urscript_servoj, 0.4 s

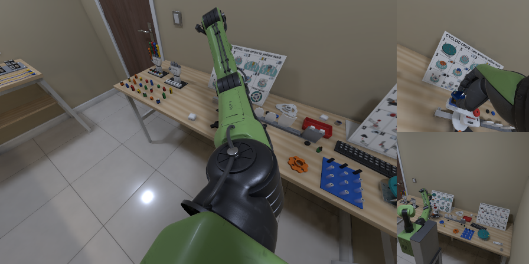R joints 60 64 53 -102 51, 387 -755 251, 3 -1 -100, -25 -97 0, 18, tips 14 29 125, 23 62 126, 7 62 125, -10 43 55. Torso joints 612. Base. Head -58 50. Camera 91 -66 563, 34 -54 -77, -85 -53 0
servoj([1.0492, 1.1164, 0.9308, -1.7841, 0.8845])
rq_move(206)
set_thumb([0.014, 0.029, 0.125])
set_index([0.023, 0.062, 0.126])
set_middle([0.007, 0.062, 0.125])
set_ring([-0.010, 0.043, 0.055])
set_torso([0.612])
set_base([0.000, 0.000, 0.0000])
set_head([-1.0108, 0.8728])

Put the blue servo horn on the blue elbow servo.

servoj([1.0560, 1.1171, 0.9322, -1.7869, 0.8794])
rq_move(246)
set_thumb([0.016, 0.041, 0.122])
set_index([0.022, 0.054, 0.123])
set_middle([0.007, 0.058, 0.124])
set_torso([0.592])
set_base([0.000, 0.000, 0.0001])
